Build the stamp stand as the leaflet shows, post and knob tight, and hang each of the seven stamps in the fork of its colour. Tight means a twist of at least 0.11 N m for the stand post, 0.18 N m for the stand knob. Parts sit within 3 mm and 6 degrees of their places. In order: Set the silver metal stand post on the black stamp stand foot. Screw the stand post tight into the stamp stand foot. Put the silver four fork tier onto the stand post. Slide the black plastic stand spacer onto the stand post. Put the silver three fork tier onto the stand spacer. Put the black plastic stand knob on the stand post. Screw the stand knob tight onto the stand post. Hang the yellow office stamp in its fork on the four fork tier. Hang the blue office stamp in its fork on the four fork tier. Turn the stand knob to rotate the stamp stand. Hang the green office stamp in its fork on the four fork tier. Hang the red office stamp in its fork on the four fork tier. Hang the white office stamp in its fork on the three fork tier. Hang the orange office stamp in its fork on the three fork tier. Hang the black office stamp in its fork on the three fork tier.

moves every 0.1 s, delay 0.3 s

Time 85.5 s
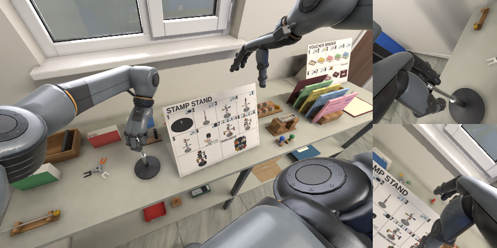C546 R548561362500600500451500587096t517487622i529606624m506607625r482607621e597505262 L456611334500600501517499599027t517475624i525432625m506432625r487460567e432546282

L499500498500455499500
L499500498500455500500
L499499498501455500500
L499499498501455499500
L500499497501455499500
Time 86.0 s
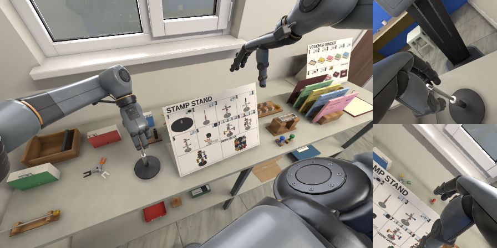C546 R548561362500600500451500587096t517487622i529606624m506607625r482607621e597505262 L456611333499600500436499577027t517475624i525432625m506432625r487460567e415549276

L501500497501455499500
L501500498501455499500
L501500498501456499500
L502499498501456500500
L503499498501462500500
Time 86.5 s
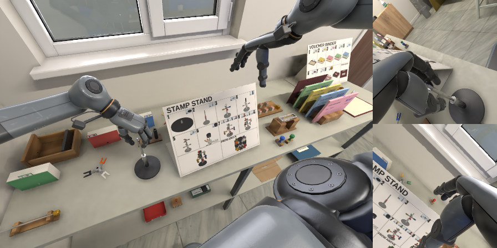C546 R548561362500600500451500587096t517487622i529606624m506607625r482607621e597505262 L456611333499600499400499502027t517475624i525432625m506432625r487460567e394545261

L502499498501472499500
L501500499500484499500
L500500499500494500500
hold
hold
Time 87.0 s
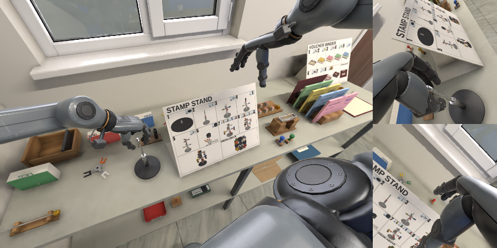C546 R548561362500600500451500587096t517487622i529606624m506607625r482607621e597505262 L457611332500600499425500434027t517475624i525432625m506432625r487460567e389531252

Lt500499500i500502500m500501500
Lt500495500i499505500m500505500
Li499505500
Lt500495500i499506500m500505500
Lt500495500i499506500m500505500
Lt500496500i499506500m500505500
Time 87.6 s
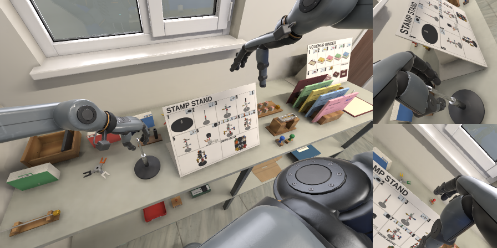C546 R548561362500600500451500587096t517487622i529606624m506607625r482607621e597505262 L457611332500600500429500430026t517474624i525433625m506432625r487460567e390529252

Lt500496500i499506500m500505500
Lt500495500i499506500m500505500
Lt500495500i499506500m500505500
Lt500495500m500503500
L500500500t500495500i500503499m500500499
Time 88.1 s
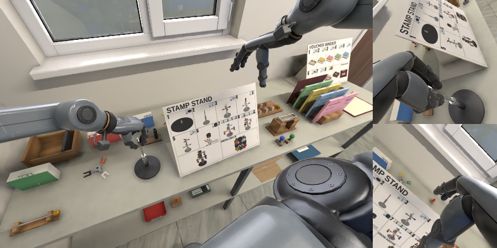C546 R548561362500600500451500587096t517487622i529606624m506607625r482607621e597505262 L457611332500600499429500430008t517467624i524443625m506441625r487460567e390529252

Lt500498500i500503499m500502499
Lt500495498i500505498m500504498r500499499
L500500500500504500500t501491497i499507498m500507498r500500497
L500501500500510500500t501492497
L499501501500518500500t501492497i500504499r500500497
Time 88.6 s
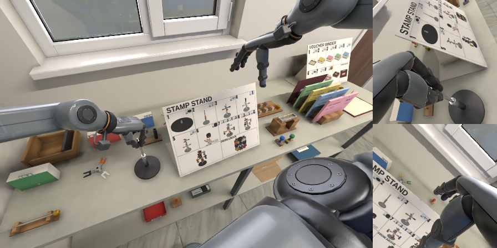C546 R548561362500600500451500587096t517487622i529606624m506607625r482607621e597505262 L457611332500600499429500430000t517461624i524448625m506443625r487460567e390529252

L498500501500525500500t501490497m500506498r500500497
L498500501500529500500t500489496i500504499m500506497r500500497
L499501501500530500500t500488496m500507497r500500497
L499500501500529500500i499506498r500500497
L499500502500529500500
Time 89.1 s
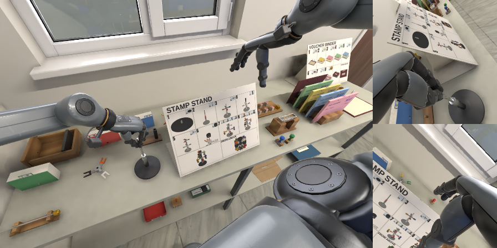C546 R548561362500600500451500587096t517487622i529606624m506607625r482607621e597505262 L457611332500600499413499451000t518460623i524451624m506445625r487460563e388538253

L500500502500529500500r500499498
L500500502500529500500
L500500502500529501500
L500500502500530501500r500499499
L501500502500530501500
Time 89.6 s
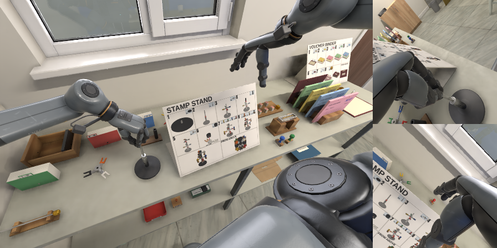C546 R548561362500600500451500587096t517487622i529606624m506607625r482607621e597505262 L456611332500600500400500505000t518459623i524452624m506447624r487460559e394547261

L501500502500529501500
L501500502500529501500r500499499
L501500502500529501500
L501500502500529501500
L502500502500530501500
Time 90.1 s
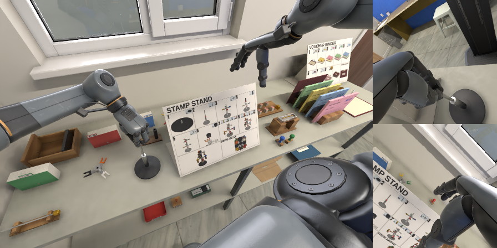C546 R548561362500600500451500587096t517487622i529606624m506607625r482607621e597505262 L456611333500600501418500557000t518459623i524452624m506447624r487458557e407550272

L502500502500530502500
L502500502501529502500
L501500502501529501500
L501500501500530501500
L502500501500530501500t500488495i499507497m500507497
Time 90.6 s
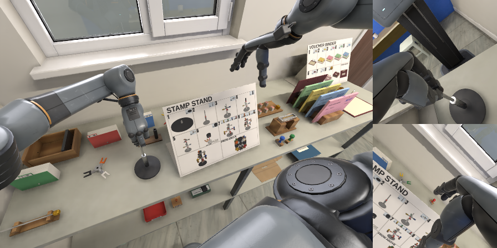C546 R548561362500600500451500587096t517487622i529606624m506607625r482607621e597505262 L456611334501600500461500592000t518459623i524452624m506447624r486457557e422550279

L502500502501529501500
L502500501501530502500
L502500501501530502500
L502500501501529501500e507482500
L502500500501529501500t502488496
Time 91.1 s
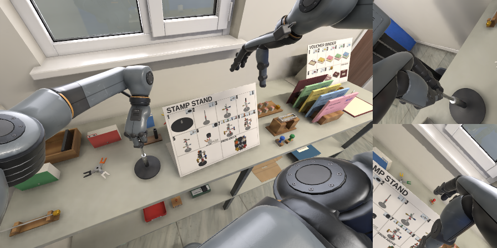C546 R548561362500600500451500587096t517487622i529606624m506607625r482607621e597505262 L456611334502600500516499599000t518459623i523453624m506448624r486457557e432547282

L502500500501530501500
L502499500501530501500
L501499500501530501500t502488496
L501499500501530501500
L501499499501529501500
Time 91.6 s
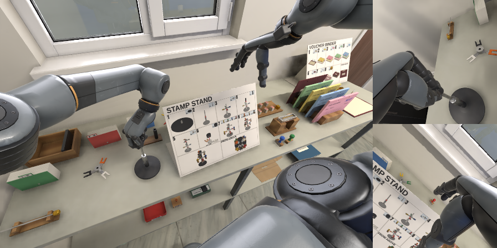C546 R548561362500600500451500587096t517487622i529606624m506607625r482607621e597505262 L457611334502600500566499575000t516459623i523454623m506449624r486457557e434538281

L501499499501529501500
L501499499501530501500
L501499499501530500500
L501499499501529500500
L501498499501529500500
